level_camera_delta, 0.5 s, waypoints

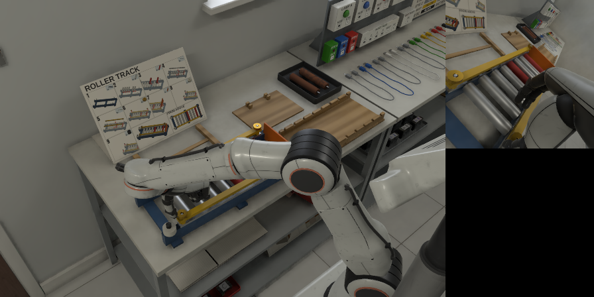R -110 985 785, 4 100 4, 63 -6 77, 78, tips 21 14 176, 34 113 178, 9 113 178, -14 57 94, -30 56 84. Base. Camera 1106, 0 70 72, 100 0 0

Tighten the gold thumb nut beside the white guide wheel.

R542500499500500500489t498511500i500500500m500500500r500500499l500499501 B500500500
